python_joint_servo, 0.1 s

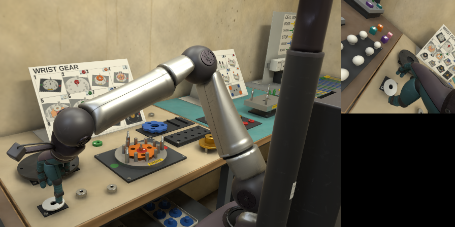R joints -11 34 71 96 -73 77 100, 385 387 905, 2 0 -100, 100 -3 2, 65, tips 15 7 125, 24 87 125, 6 87 125, -10 40 66, -21 39 60. Torso joints 499. Base. Camera -242 604 1338, 68 -65 -34, -68 -73 5
arm.servo_j([-0.183, 0.596, 1.240, 1.675, -1.272, 1.351, 1.740])
arm.gripper.move(0.065)
arm.move_thumb(0.015, 0.007, 0.125)
arm.move_index(0.024, 0.087, 0.125)
arm.move_middle(0.006, 0.087, 0.125)
arm.move_ring(-0.010, 0.040, 0.066)
arm.move_little(-0.021, 0.039, 0.060)
torso.move(0.499)
base.move(0.000, 0.000, 0.000)

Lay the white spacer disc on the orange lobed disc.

arm.servo_j([-0.188, 0.602, 1.233, 1.684, -1.280, 1.344, 1.752])
arm.move_index(0.024, 0.086, 0.125)
